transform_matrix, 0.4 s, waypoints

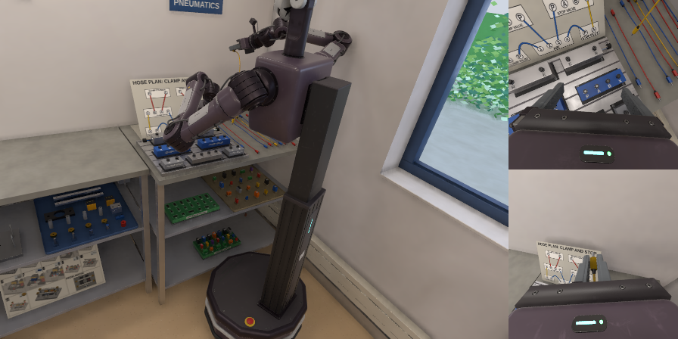R 542 -314 1304, 91 -3 -42, -3 -100 1, 13. L 462 -73 1013, 37 -44 -82, -76 -65 0, 110. Base. Camera -458 1032 1612, 43 -75 -51, -82 -56 14
right matrix: 0.419 -0.033 0.907 0.542 -0.009 -0.999 -0.032 -0.314 0.908 0.005 -0.419 1.304; gripper: 0.013
left matrix: 0.533 -0.761 0.370 0.462 -0.622 -0.649 -0.438 -0.073 0.573 0.003 -0.819 1.013; gripper: 0.110
base: 0.000 0.000 0.000

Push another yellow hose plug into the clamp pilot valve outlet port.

right gripper: 0.000
left matrix: 0.533 -0.761 0.370 0.462 -0.622 -0.649 -0.438 -0.073 0.574 0.003 -0.819 1.013
